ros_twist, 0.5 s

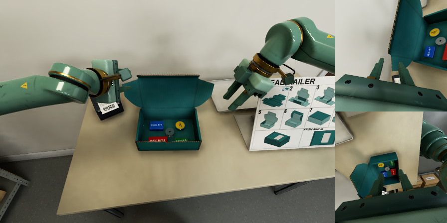R 478 -199 251, -6 36 -93, -100 -7 3, 40. L 540 135 287, 77 -31 -55, -58 0 -81, 40. Base. Head 0 50. Camera 136 0 608, 64 0 -77, 0 -100 0

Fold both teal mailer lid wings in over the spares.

right_twist: {linear: {x: 0.086, y: 0.003, z: 0.009}, angular: {x: 0.12, y: 0.06, z: -0.07}}
right_gripper: {position: 0.040}
left_twist: {linear: {x: 0.053, y: 0.055, z: 0.010}, angular: {x: -0.10, y: 0.66, z: -0.04}}
left_gripper: {position: 0.041}
cmd_vel: {linear: {x: 0.000, y: 0.000}, angular: {z: 0.000}}
head: {pan: 0.00, tilt: 0.00}
